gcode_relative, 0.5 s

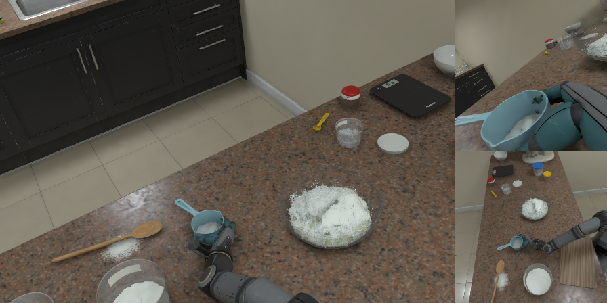R 540 -499 933, 75 -55 -37, -59 -81 0, 75, tips 13 -5 105, 18 85 105, 3 81 105. Camera 186 222 1834, 27 -72 -63, -96 -25 -12

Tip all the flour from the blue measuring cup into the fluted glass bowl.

G91 G1 X0.0 Y-0.4 Z34.0 A0.0 B0.0 C0.0 S58.8
